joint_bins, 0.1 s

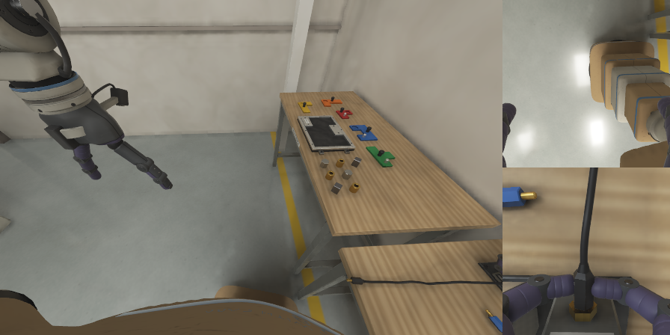R joints 73 68 -93 36 -74 12 50, 287 -672 900, -1 2 -100, 98 18 -1, 9, tips 0 -15 131, 0 11 129. L joints 147 44 -104 132 -84 48 -94, 258 276 1206, 0 0 -100, 0 -100 0, 126, tips 0 75 146, 0 -74 147. Torso joints 583. Base. Camera 93 16 1453, 68 10 -73, 15 -99 0

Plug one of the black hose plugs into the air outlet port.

126 133 132 139 128 124 134 1 128 128 128 128 128 128 128 129 128 128 128 128 128 255 128 128 128 128 128 128 128 128 128 128
